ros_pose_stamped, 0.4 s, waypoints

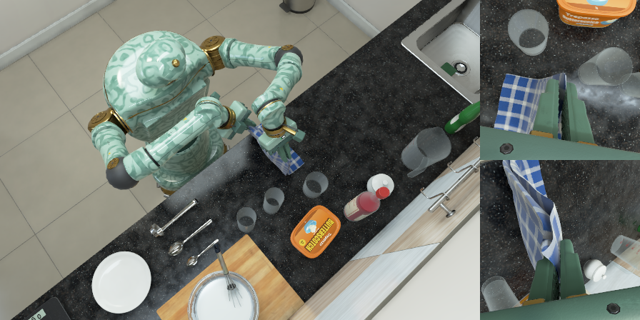R 453 125 234, 24 58 -78, -8 81 57, 4. L 610 134 251, 47 1 -88, -1 -100 -2, 6. Camera 807 -209 1280, -26 21 -94, 64 77 -1
right_pose: {position: {x: 0.4526, y: 0.1253, z: 0.2339}, orientation: {x: -0.001, y: 0.944, z: 0.304, w: 0.125}}
right_gripper: {position: 0.0035}
left_pose: {position: {x: 0.6097, y: 0.1342, z: 0.2512}, orientation: {x: -0.970, y: 0.007, z: -0.244, w: 0.009}}
left_gripper: {position: 0.0056}

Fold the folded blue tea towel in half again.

right_pose: {position: {x: 0.4483, y: 0.0726, z: 0.1764}, orientation: {x: 0.000, y: 0.947, z: 0.292, w: 0.134}}
right_gripper: {position: 0.0002}
left_pose: {position: {x: 0.6042, y: 0.0742, z: 0.1889}, orientation: {x: -0.968, y: 0.006, z: -0.250, w: 0.032}}
left_gripper: {position: 0.0071}
